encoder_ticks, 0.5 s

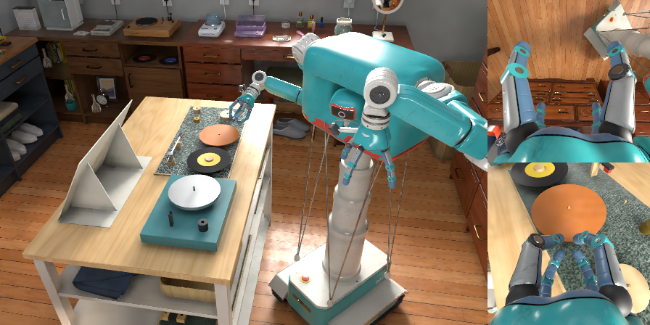R joints -28 7 63 109 85 -85 62, 172 -551 57, 82 21 -53, -19 -78 -60, 24, tips 0 -19 123, 18 0 123, 0 18 123, -18 0 123. L joints 77 75 -40 106 -73 115 -36, 402 334 395, 0 0 -100, 0 -100 0, 126, tips 0 73 123, 73 0 123, 0 -73 123, -73 0 123. Torso joints 473. Base. Camera 1130 846 1026, -47 -66 -58, -80 60 -3
1725,2128,2762,3285,3017,1085,2750,24,0,-19,123,18,0,123,0,18,123,-18,0,123,2926,2897,1590,3258,1212,3359,1639,126,0,73,123,73,0,123,0,-73,123,-73,0,123,473,0,0,2048

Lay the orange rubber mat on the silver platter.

1747,2116,2736,3249,2989,1110,2717,24,0,-18,123,19,0,123,0,19,123,-18,0,123,2926,2897,1590,3258,1212,3359,1639,126,0,73,123,73,0,123,0,-73,123,-73,0,123,473,0,0,2048
